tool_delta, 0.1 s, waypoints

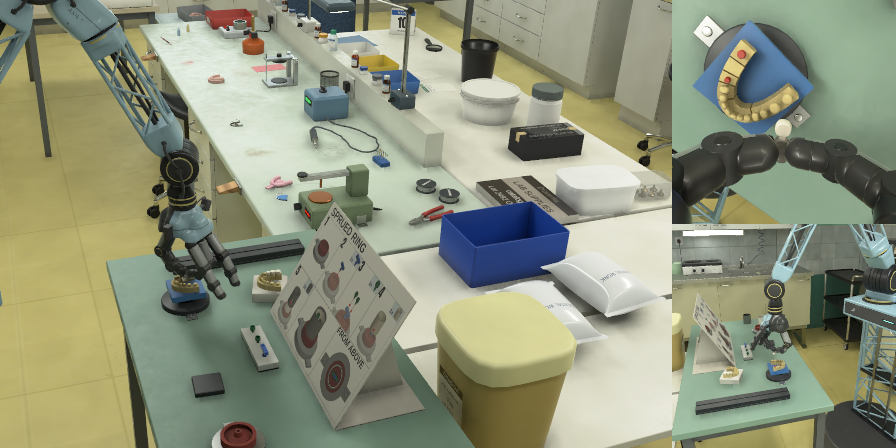R -301 1025 1652, 1 100 -1, 89 -1 -45, 4, tips 0 -16 158, 30 105 171, 0 11 160, -30 108 170. Camera 1974, 1 47 88, 100 -3 0

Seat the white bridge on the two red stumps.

R538466505499500551497t500503499i500500500m500497498r500506495
